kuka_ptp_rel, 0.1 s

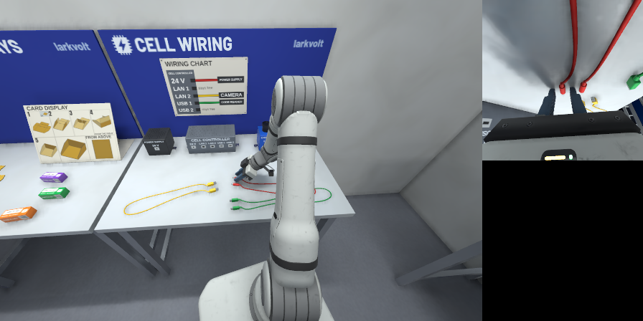R joints 19 34 118 -116 -45 42, 556 -18 19, 26 58 -77, -91 41 0, 28. Torso joints 417. Base. Head -16 43. Camera 3 126 654, 70 -21 -68, -28 -96 0

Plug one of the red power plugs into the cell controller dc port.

PTP_REL {A1 0.00, A2 -0.06, A3 0.07, A4 0.02, A5 -0.02, A6 0.00}
GRIP(0.0)
